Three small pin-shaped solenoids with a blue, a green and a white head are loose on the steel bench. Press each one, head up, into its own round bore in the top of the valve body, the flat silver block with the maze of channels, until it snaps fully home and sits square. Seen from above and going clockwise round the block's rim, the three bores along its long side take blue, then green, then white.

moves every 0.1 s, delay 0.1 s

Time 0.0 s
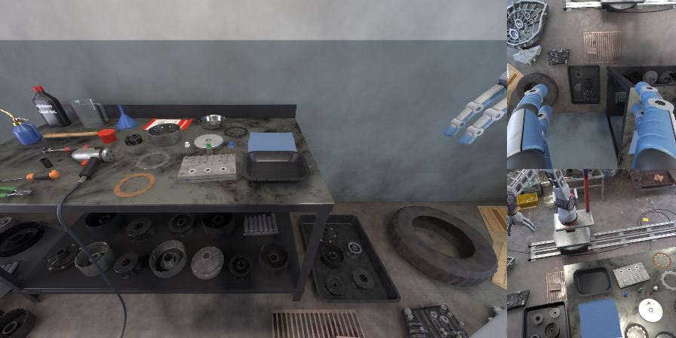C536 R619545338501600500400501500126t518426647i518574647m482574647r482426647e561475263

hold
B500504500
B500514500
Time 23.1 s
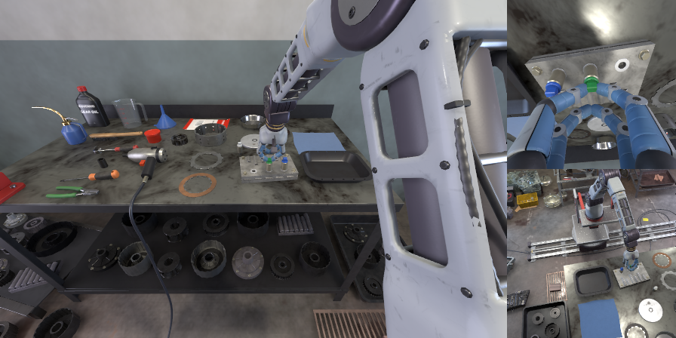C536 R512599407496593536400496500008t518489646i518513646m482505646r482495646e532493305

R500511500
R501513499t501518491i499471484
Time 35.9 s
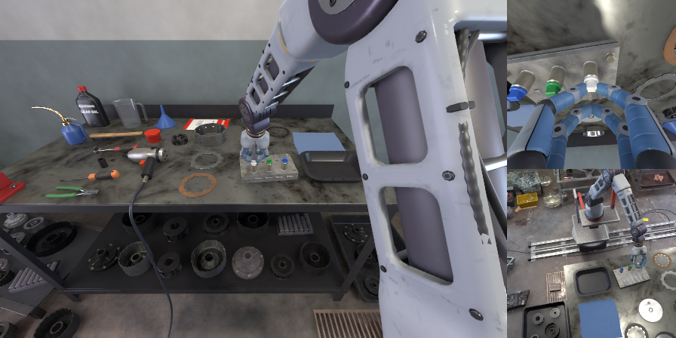C536 R497599405496588547400496499009t519488646i518513647m482506646r482494646e525491301

Rt500507497i500489496m500490496r500510496
Rt500499500i500500501m500501500r500499500
Ri500501500m500502500r500498500
Rt500499500
Ri500501499m500501499r500499499
Rt500498500i500502500m500502500r500498500
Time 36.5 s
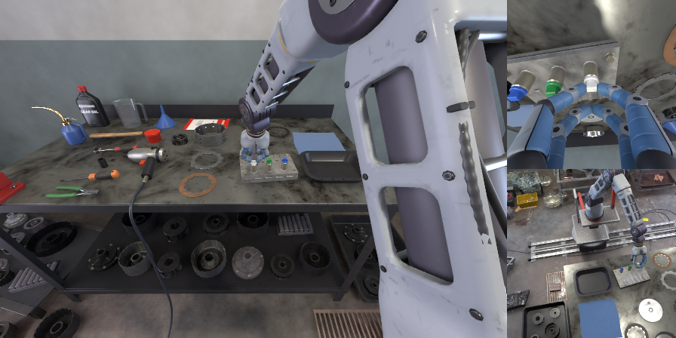C536 R497599405496588547400496499013t519486646i518515647m482508645r482492645e525491301

Rt500496500i500504500m500504500r500496500
hold
Rt500498500i500502500m500506501r500494501
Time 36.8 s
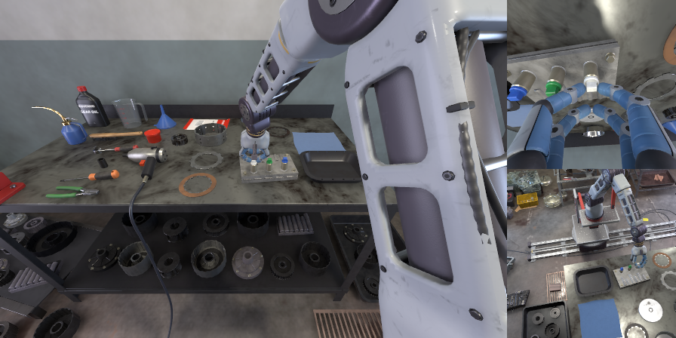C536 R497599405496588547400496499017t519484646i518517647m482510646r482490646e525491301

Rt500501500i500499500m500505501r500495501
R500495500t500497500i500502500m500508501r500492501
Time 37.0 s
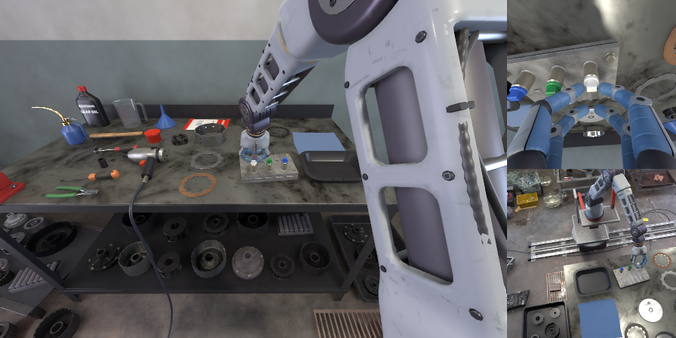C536 R497599405497588547400496499020t519483646i518518647m482513646r482487646e525491301

R500489500t500493500i500506500m500510500r500490500
R500481500t500490500i500510500m500512500r500488500
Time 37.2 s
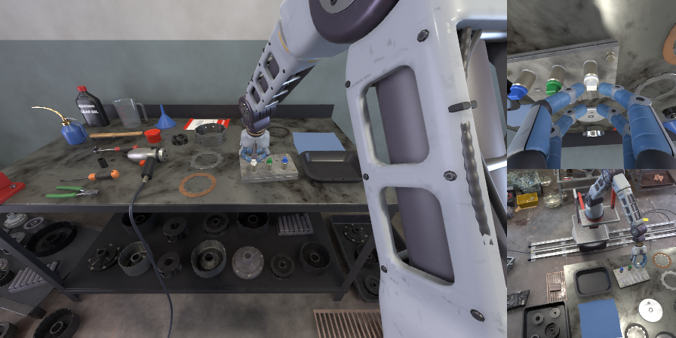C536 R497597405497588547400496500021t519482647i518519647m482517647r482483647e525491301

R500474499t500489500i500511500m500512500r500488500
R502465493
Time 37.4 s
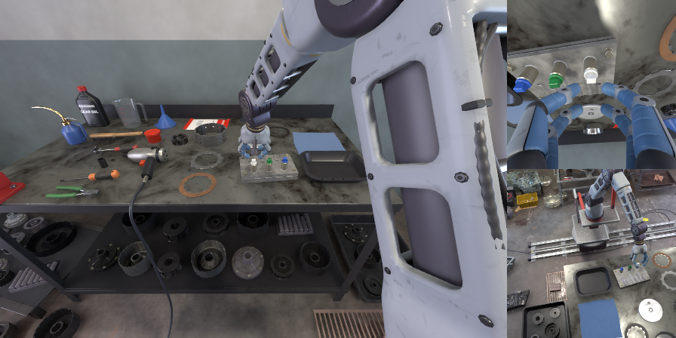C536 R497593405497588547400496499034t519475647i518525647m482524646r482476646e525490299

R504460485
R507461475
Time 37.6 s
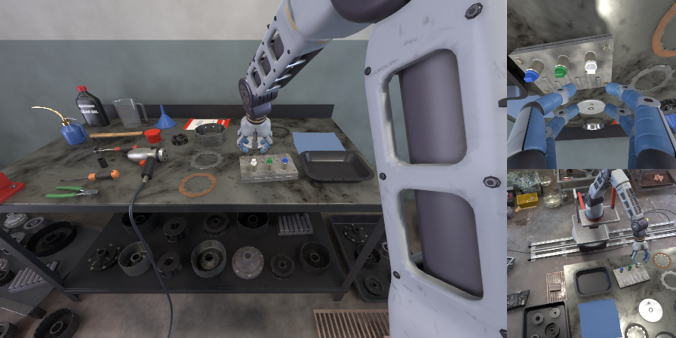C536 R497585403497588547400496499044t519470647i518530647m482529647r482471647e527487295

R509468468
R510475467
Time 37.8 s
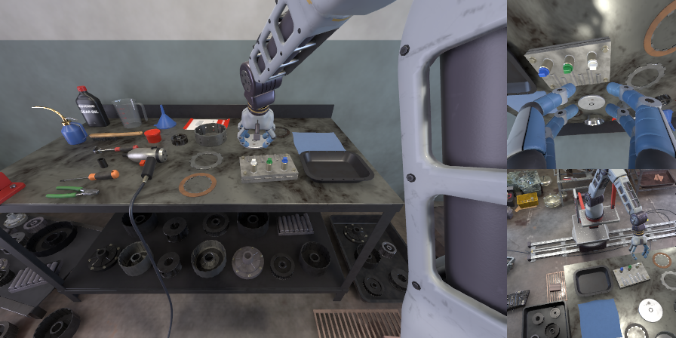C536 R499577397497588547400496500045t519469647i518531647m482530647r482470647e529483289

R508480471
R506487480
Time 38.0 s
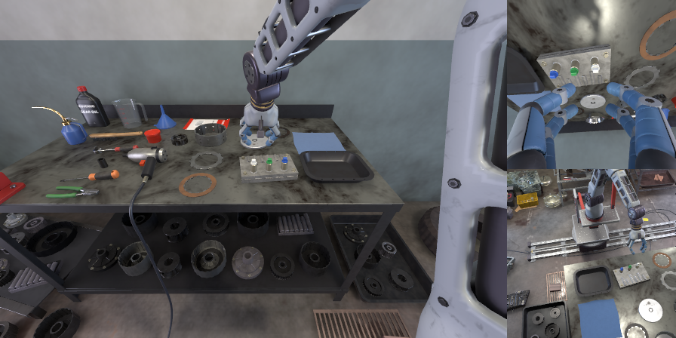C536 R501572391497588548400496500046t519469647i518531647m482530647r482470647e532479281

R504492487
R502497494
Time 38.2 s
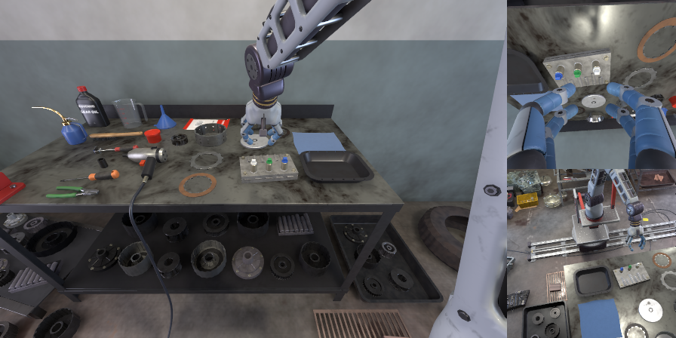C536 R502570387497588548400496499046t519469647i518531647m482530647r482470647e533477276

hold
hold
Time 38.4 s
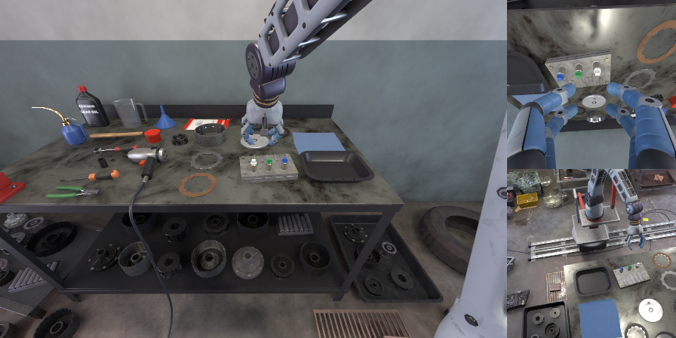C536 R503569386497588547400496500046t519469647i518531647m482530647r482470647e534477274

hold
hold
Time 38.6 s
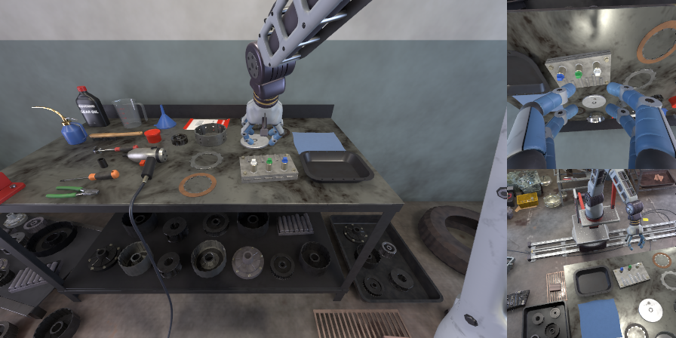C536 R503569386497588547400496500046t519469647i518531647m482530647r482470647e534477274

hold
hold
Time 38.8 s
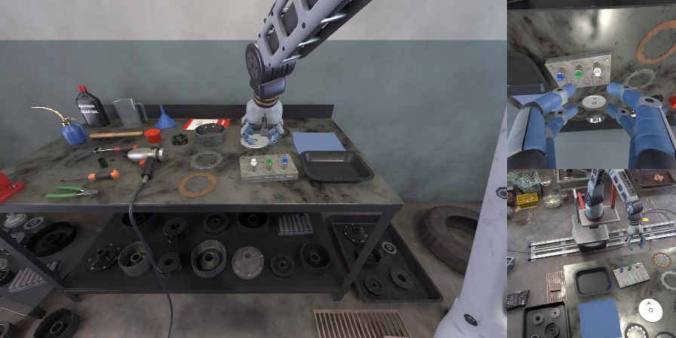C536 R503569386497588547400496500046t519469647i518531647m482530647r482470647e534477274

hold
hold
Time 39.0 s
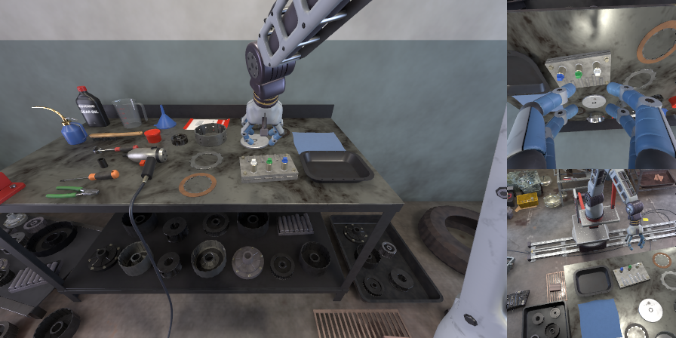C536 R503569386497588547400496500046t519469647i518531647m482530647r482470647e534477274

done
